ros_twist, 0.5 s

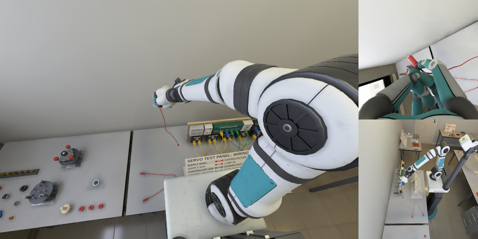R 544 216 1345, 56 47 -68, -80 9 -60, 16, tips 0 32 88, 11 -3 145, -8 -8 125, -5 -1 140, 18 4 102. Base. Camera 15 177 1874, 59 -9 -80, -14 -99 0

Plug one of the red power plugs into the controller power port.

twist: {linear: {x: 0.000, y: 0.000, z: 0.000}, angular: {x: 0.00, y: 0.00, z: 0.00}}
gripper: {position: 0.027}
thumb: {thumb_x: 0.000, thumb_y: 0.000, thumb_z: 0.000}
index: {index_x: 0.000, index_y: 0.000, index_z: 0.000}
middle: {middle_x: 0.000, middle_y: 0.000, middle_z: 0.000}
ring: {ring_x: 0.000, ring_y: 0.000, ring_z: 0.000}
little: {little_x: 0.000, little_y: 0.000, little_z: 0.000}
cmd_vel: {linear: {x: 0.000, y: 0.000}, angular: {z: 0.000}}
